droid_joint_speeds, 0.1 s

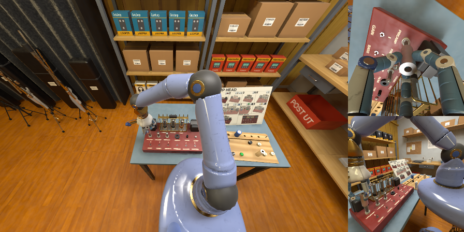R joints -9 40 46 102 -36 53 77, 404 319 156, 2 0 -100, 100 -9 2, 20, tips 0 -16 146, 17 10 146, -16 10 146. Torso joints 596. Base. Head 0 52. Camera 15 151 793, 61 0 -79, 0 -100 0

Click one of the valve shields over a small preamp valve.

[-0.03, 0.04, -0.04, 0.00, -0.03, -0.04, 0.02, 0.97, 0.000, 0.000, 0.000, 0.000, 0.000, 0.000, 0.000, 0.000, 0.000, 0.000, 0.000, 0.000, 0.00, 0.00, 0.00]
